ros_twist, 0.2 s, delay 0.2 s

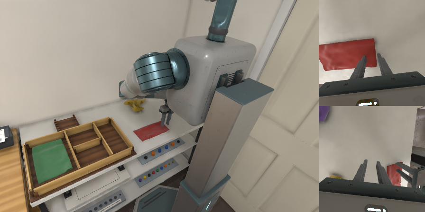R 571 -301 108, -22 13 -97, -91 33 25, 34. L 394 -174 20, 0 5 -100, -1 -100 -5, 40. Base. Camera -319 550 855, 62 -56 -56, -60 -79 12

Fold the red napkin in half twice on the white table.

right_twist: {linear: {x: 0.000, y: 0.000, z: 0.000}, angular: {x: 0.00, y: 0.00, z: 0.00}}
right_gripper: {position: 0.034}
left_twist: {linear: {x: -0.001, y: 0.000, z: -0.030}, angular: {x: 0.00, y: 0.00, z: 0.00}}
left_gripper: {position: 0.036}
cmd_vel: {linear: {x: 0.000, y: 0.000}, angular: {z: 0.00}}
